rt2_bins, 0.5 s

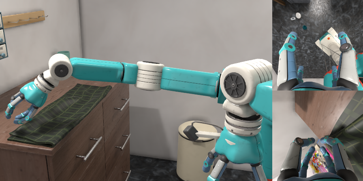R 719 -627 866, 69 -20 -70, -26 82 -50, 24, tips 0 -19 123, 19 0 123, 0 18 123, -19 0 123. L 418 -27 887, 0 0 -100, 0 -100 0, 126, tips 0 73 123, 73 0 123, 0 -73 123, -73 0 123. Camera 807 260 1249, -48 -80 -35, -86 51 0

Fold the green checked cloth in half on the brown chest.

0 126 124 130 136 126 143 171 128 124 128 132 128 128 128 132 128 124 128 128 128 128 128 128 128 128 0 128 128 128 128 128 128 128 128 128 128 128 128
